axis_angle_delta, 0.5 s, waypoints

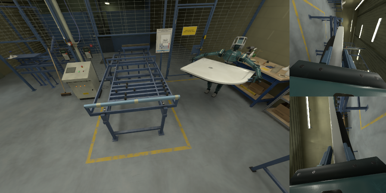R 637 -537 1007, 85 51 -10, 1 -21 -98, 36. L 646 524 1018, 85 -52 -9, -3 -21 98, 35. Base. Camera 2983 527 2012, -45 -59 -67, -78 63 -3

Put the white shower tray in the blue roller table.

right position: -0.3 0.1 4.1; rotation: 0.51 -0.86 -0.04 5.0; gripper: 0.0
left position: -0.4 0.0 3.8; rotation: -0.56 -0.83 0.08 4.9; gripper: 0.0
base: 0.1 -2.9 -5.5
